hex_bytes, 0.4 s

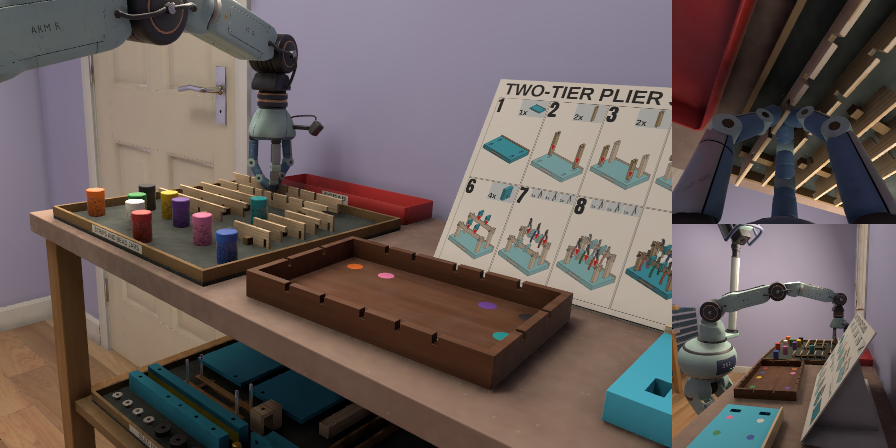R -121 239 1188, 0 100 0, -68 0 -73, 0, tips 0 -11 147, 5 4 145, -5 4 145. Base. Camera 280, 1 26 97, 100 -4 0

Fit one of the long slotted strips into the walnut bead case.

81781F66B800800800D67800800800800800800800800800800800800
